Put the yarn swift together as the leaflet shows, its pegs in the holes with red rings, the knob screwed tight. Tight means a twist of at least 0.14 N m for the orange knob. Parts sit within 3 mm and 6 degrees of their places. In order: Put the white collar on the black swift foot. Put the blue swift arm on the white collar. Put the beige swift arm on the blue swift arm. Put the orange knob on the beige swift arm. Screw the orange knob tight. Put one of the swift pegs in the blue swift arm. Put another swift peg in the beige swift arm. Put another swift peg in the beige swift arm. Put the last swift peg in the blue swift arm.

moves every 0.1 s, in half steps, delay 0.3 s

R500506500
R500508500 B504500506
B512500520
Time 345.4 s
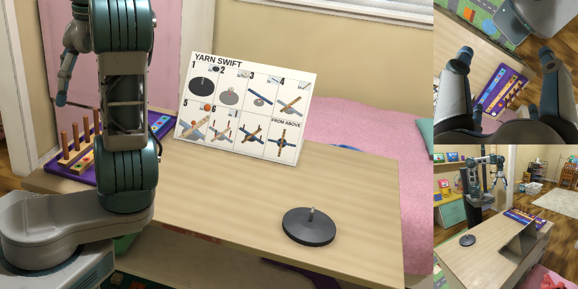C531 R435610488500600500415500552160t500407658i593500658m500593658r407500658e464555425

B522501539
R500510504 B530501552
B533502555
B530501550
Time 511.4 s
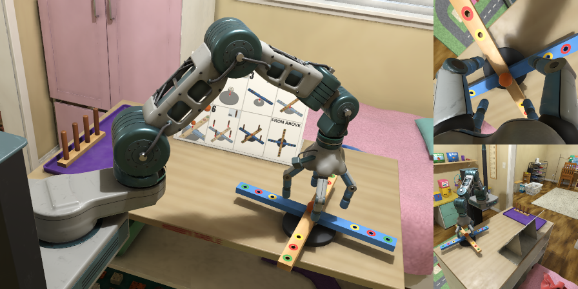C531 R573669472499600500509500600117t500434658i569500658m500570658r430500658e511572457

R498508500502410500500t500512500i488500500m500489500r511500500
R498508500500424500500t500512500i488500500m500488500r512500500
R498512500500444500500t500512500i488500500m500488500r512500500
R500518500500458500500t500513500i488500500m500488500r512500500
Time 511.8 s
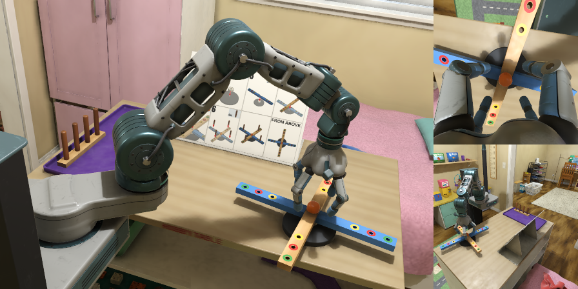C531 R573669472499600500437500578090t500448658i556500658m500557658r443500658e512572455

R500522498500462500500t500511500i487500500m500487500r513500500
R500524500500464500500t500506500i488500500m500487500r513500500
R498524502500464500500t500503499i496500499m500496499r504500499
R498522500500466500500t500501500i498500500m500497500r502500500
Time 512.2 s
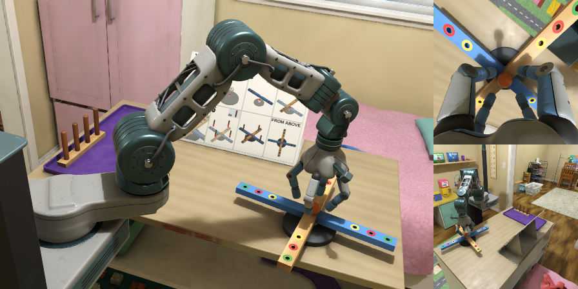C531 R573671472499600500411499546061t500463658i542500658m500544658r456500658e513572454

R500518498500470500500t500503499i496500499m500496499r504500499
R500516500500478500500t500506498i490500497m500489497r511500497
Rt500500501i499500500m500498500r501500500
Rt500498501i500500501m500499501r501500501
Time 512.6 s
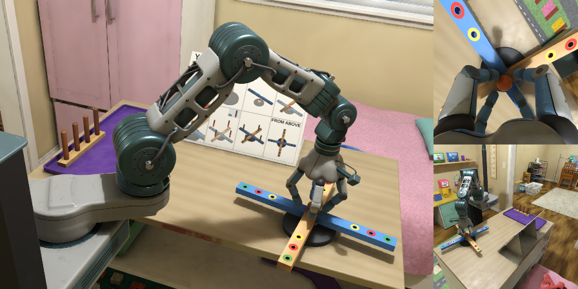C531 R573674472499600499402499521049t500468657i535500657m500536658r464500658e514573454

Rm500502501
hold
Rt500506500i495500500m500495500r505500500
Rt500506500r506500500
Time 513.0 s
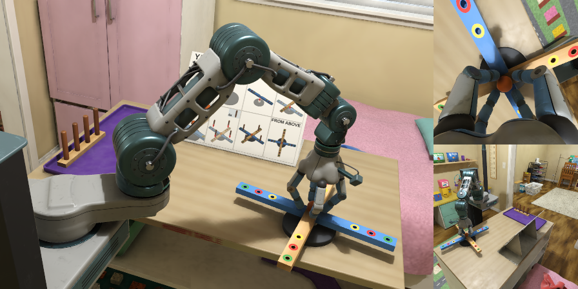C531 R573675472499600499401499514044t500469658i531500657m500531657r468500658e515574454

R500508500500498500500t500506500i494500500r506500500
Rt500506500i495500500m500495500r506500500
Rt500500499i495500500m500495500r506500500
Ri495500500m500495500r501500499
Rt500499499i495500500m500495500r500500499
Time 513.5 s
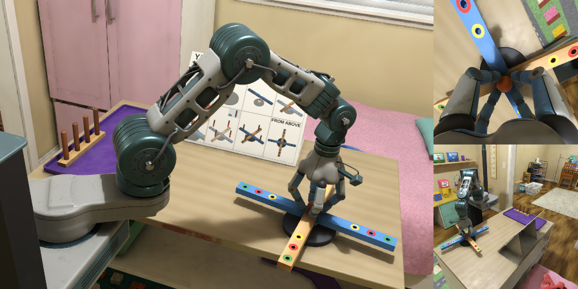C531 R573675472499600499401499514035t500474658i527500658m500527657r473500658e515574454

Ri499500500m500495500
Rt500501500i497500499m500498499r505500499
Rt500505498i492500496m500494497r510500497
Rt500508497i488500494m500490495r513500495
Rt500506498i490500495m500492496r510500496
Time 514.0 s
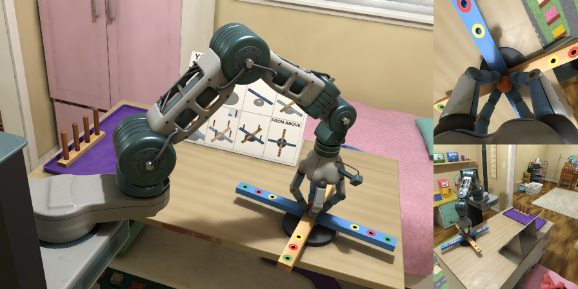C531 R573675472499600499401499513029t500473658i523500658m500522658r474500658e515574454

Rt500505498
R500506500500506500500
R500506500500524500500
R500506500500546500500
R500506500500570498500
R500506498500588498500t500506498i489500495m500491496r511500495
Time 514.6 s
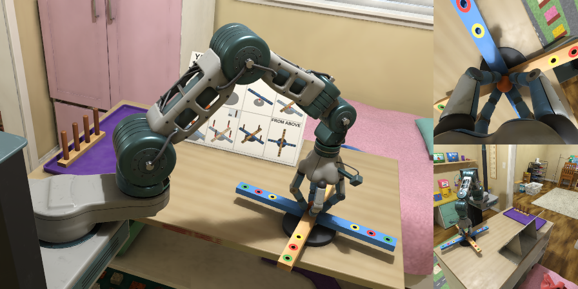C531 R573675472499600499401499515027t500474657i522500658m500521657r476500658e515574454

R502508498500600500500i488500494m500490495r513500494
R502508498498608500500t500507497i487500494m500489495
R502508498498610500500
R502508498498610500500
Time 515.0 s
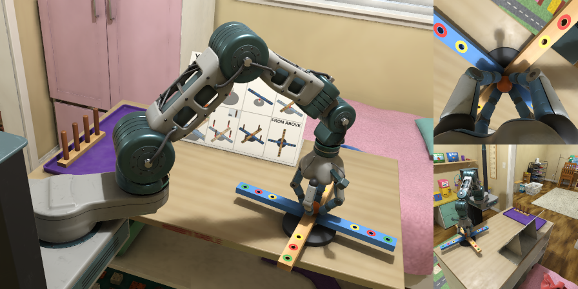C531 R573675473500600500419500559027t500475657i522500657m500521657r476500658e514573455

R500508498500610500500
R500508496500610500500
R500508496500610500500
R498508496498610502500
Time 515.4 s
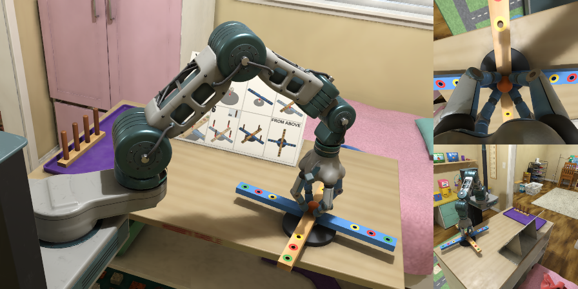C531 R573675473500600500486500599027t500475657i522500657m500521657r476500657e513574457

R498506496498610502500
R496506496498612500500
R496506496500612500500
R494506496500610500500
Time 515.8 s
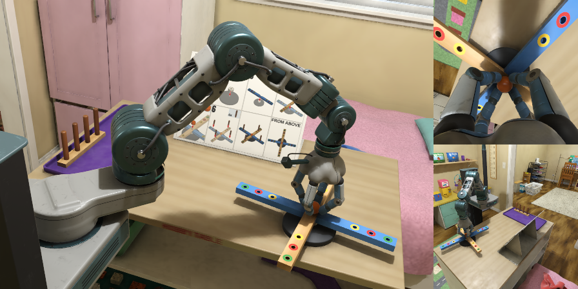C531 R574675473500600500563500578027t500475657i522500657m500521657r476500657e513575459

R494506498500610502500
R494506498498610502500
R494506498498610502500
R494506500500610500500
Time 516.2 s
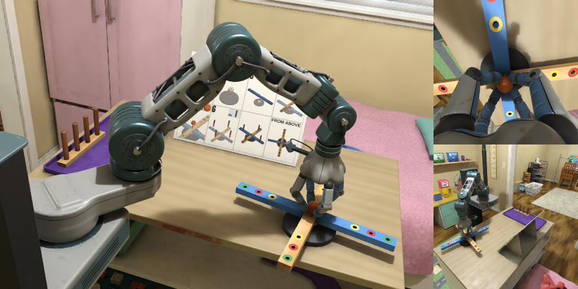C531 R574675473500600500600500506027t500475657i522500657m500521657r476500657e512575461

R494506500500610500500
R494506500500608500500
R494506502498608500500
R496504502500610500500
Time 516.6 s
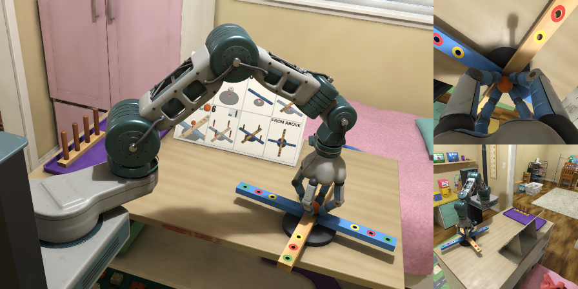C531 R574675472500600500572500431027t500475657i522500657m500521657r476500657e511577463

R496504502500610500500
R496506502500608500500
R496506502500602500500
R498506502500594500500
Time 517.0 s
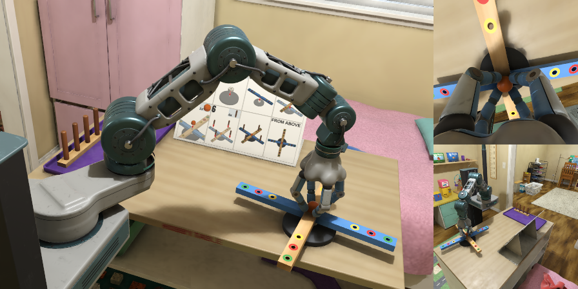C531 R574675472500600500499500400027t500475657i522500657m500521657r476500657e510578464

R498506504500578500500
R498506504500558500500
R500506504500536500500
R500506504500520500500
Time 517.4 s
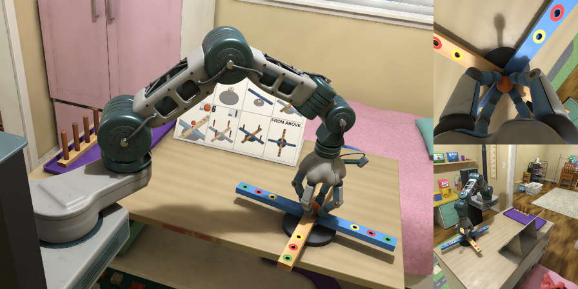C531 R573675472499600500430500429027t500475657i522500657m500521657r476500657e509579465

R500506504500510500500
hold
hold
hold
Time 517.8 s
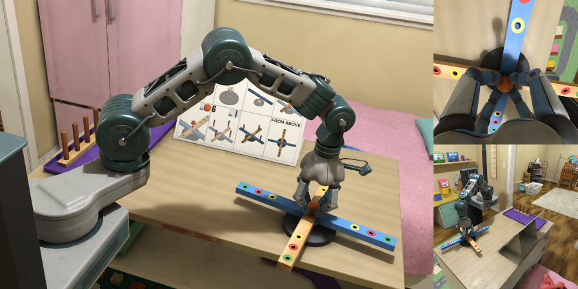C531 R573675472499600500411499454027t500475657i522500657m500521657r476500657e509580465

hold
Rt500504499i492500497m500492497r508500497
Rt500501499i498500499m500498499r502500499
Rt500498500i502500500m500502500r498500500
R500508502t500496500i503500500m500504500r496500500
R500508502t500495500i504500500m500504500r495500500
Rt500497500r496500500
Rt500501500m500502500
Rt500501501i504500500m500505500r498500500
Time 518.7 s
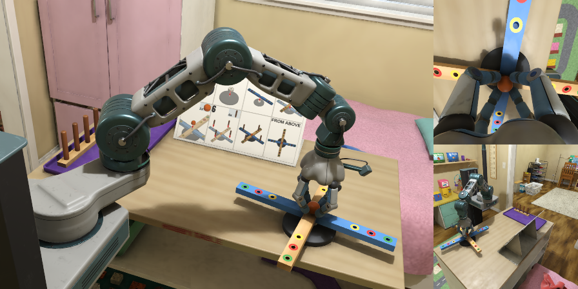C531 R573675472499600500410499456031t500473657i525500658m500523658r474500658e509580466

R500508500500494500500t500500501
R500508500500476500500
R500508500500454500500t500499500
R500508500500432500500
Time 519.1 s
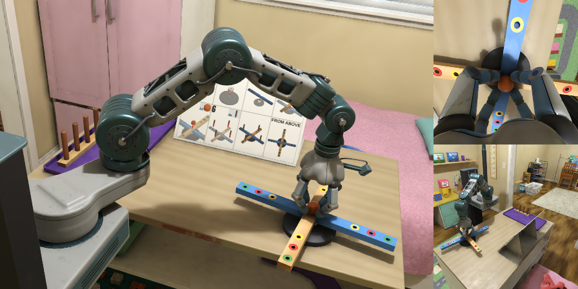C531 R573675472499600500411499455037t500471657i528500658m500527658r471500658e509580466

R500508500500412500500
R500506500500400500500
R500506500500394500500
R500506500502390500500
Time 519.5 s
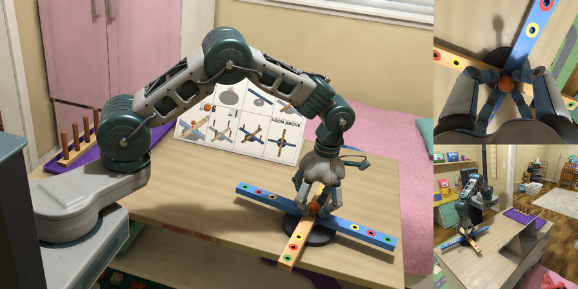C531 R573675473499600500429499429041t500470658i530500658m500530658r470500658e509579465

R500508500502390502500
R500508498500390502500
R500508500500390500500
R498508500502390500500
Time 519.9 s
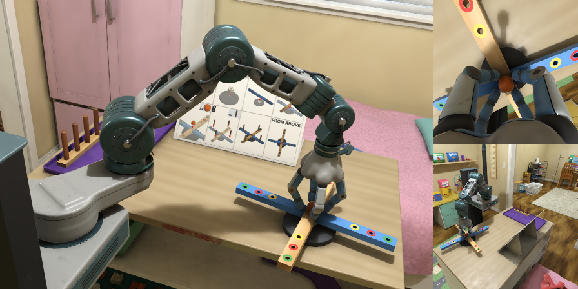C531 R573675473500600500499500400042t500470658i531500658m500530658r470500658e510578464

R498508500500392500500
R500508500500392500500
R500508500500390502500
R500506498500390502500
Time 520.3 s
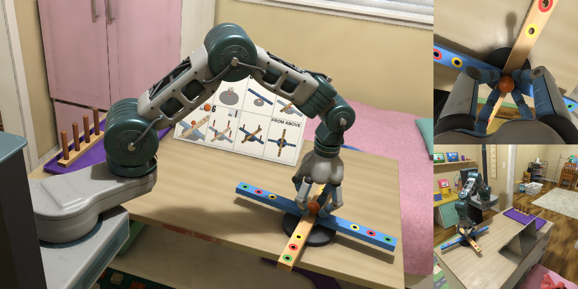C531 R573675472499600500573500432042t500470658i531500658m500530658r470500658e511576463

R500508500502390500500
R500508500502390500500
R500508500500390500500
R500506500500390500500
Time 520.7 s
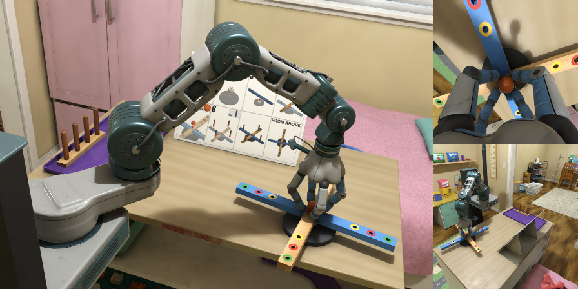C531 R573675472499600499600501506042t500470658i531500658m500530658r470500658e512575461

R500506500500392502500
R500508500500392502500
R500508500500390500500
R500508500502390500500
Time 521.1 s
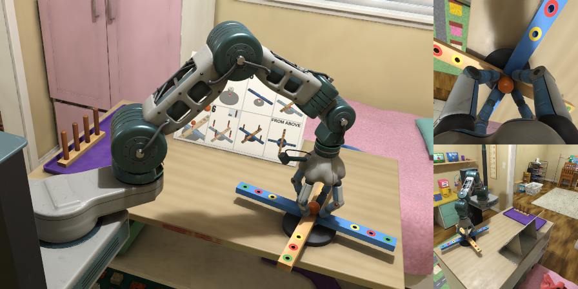C531 R573675472500600500563500578042t500470658i531500658m500530658r470500658e512574459

R500508500502390500500
R500508500500390500500
R500508502500392500500
R498508500500398500500
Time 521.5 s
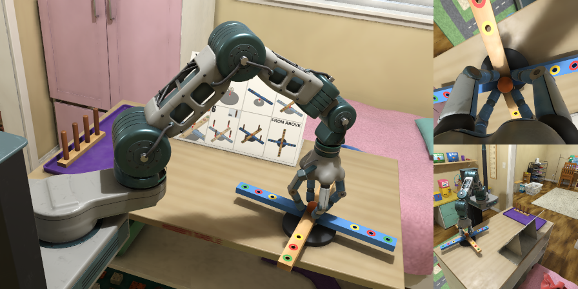C531 R573675472499600500487500599042t500470658i531500658m500530658r470500658e513574457

R500508500500406500500
R500508500502422500500
R500508500502442500500
R500508498500462500500
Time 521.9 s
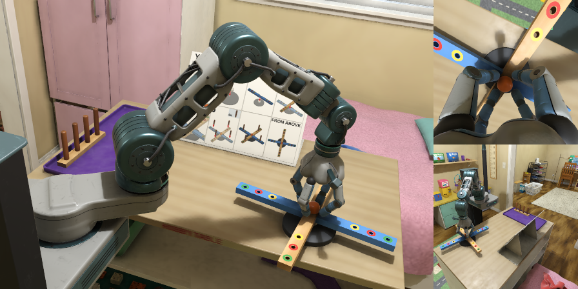C531 R573675472499600499420500559042t500470658i531500658m500530658r470500658e514574455

R500508500500478500500
hold
hold
Rt500503500i497500500m500497500r503500500
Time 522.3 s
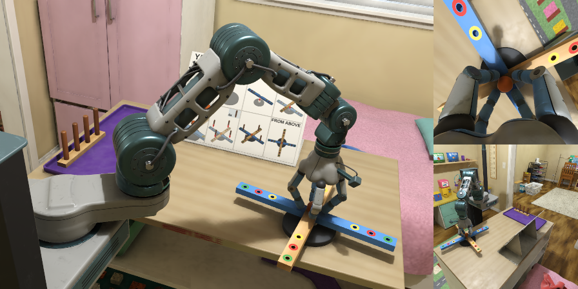C531 R573675472499600500402499517042t500470658i531500658m500530658r470500658e515574454

Rt500505500i494500500m500495500r506500500
Rt500505500m500495500
Rt500505500i494500500m500495500r506500500
Rt500505500i494500500m500495500r506500500
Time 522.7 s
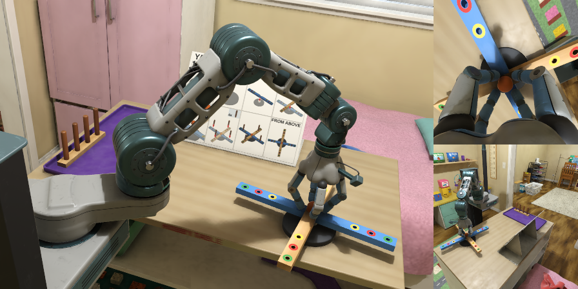C531 R573675472499600500401499514039t500471658i529500658m500529658r471500658e515574453

Rt500500499i494500500m500495500r503500500
Rt500499499i499500499m500495500r500500499
Rt500505498i494500497m500496498r506500497
R500508500t500509497i490500495m500492496r511500495
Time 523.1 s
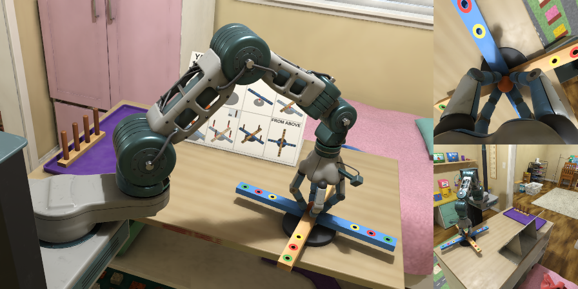C531 R573675472500600500401500514029t500476658i524500659m500524658r476500658e515574453

Rt500511497i485500494m500489494r515500494
Rm500488494
Ri486500494
Rt500509496
hold
R500508500500514500500
R498506500500532500500
R498506500500558500500
